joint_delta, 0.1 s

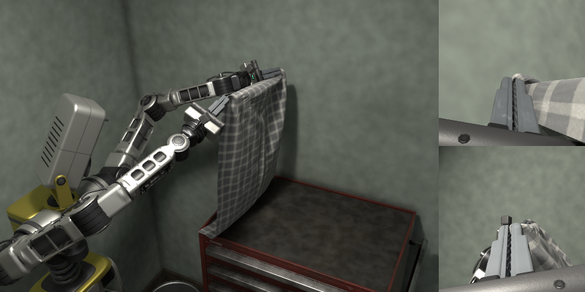R joints 124 -21 -86 47 -128 -7 -82, 404 360 1530, 17 94 29, 89 -2 -45, 2. L joints 15 119 -1 79 42 -46 11, 412 723 1488, 57 82 4, 49 -30 -82, 2. Torso joints 481. Camera 1049 -747 2138, -44 74 -51, 87 49 -5

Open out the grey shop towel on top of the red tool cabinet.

R481500482488501505478498 L451488519494479516529498
